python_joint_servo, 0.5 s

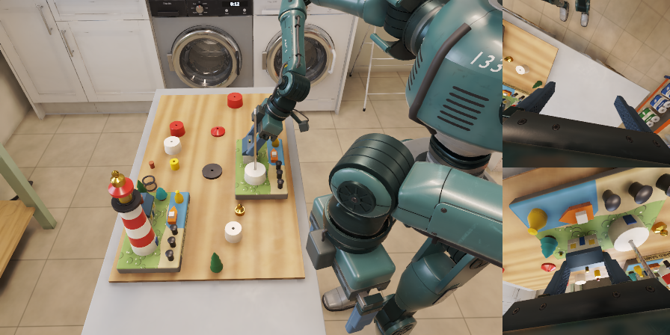R joints 86 64 -123 131 30 -67 102, 395 -277 942, 49 -13 -86, 26 97 0, 59. L joints 124 53 -117 111 -71 84 -128, 420 240 1149, 0 0 -100, 0 100 0, 110. Torso joints 504. Base. Camera 582 422 1595, -18 -67 -72, -96 27 -1
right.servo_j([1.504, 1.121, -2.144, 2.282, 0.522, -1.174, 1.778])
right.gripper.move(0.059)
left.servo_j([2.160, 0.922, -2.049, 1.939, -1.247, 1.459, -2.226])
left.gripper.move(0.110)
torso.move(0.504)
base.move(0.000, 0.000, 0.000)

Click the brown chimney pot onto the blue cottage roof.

right.servo_j([1.503, 1.121, -2.145, 2.283, 0.524, -1.175, 1.776])
right.gripper.move(0.075)
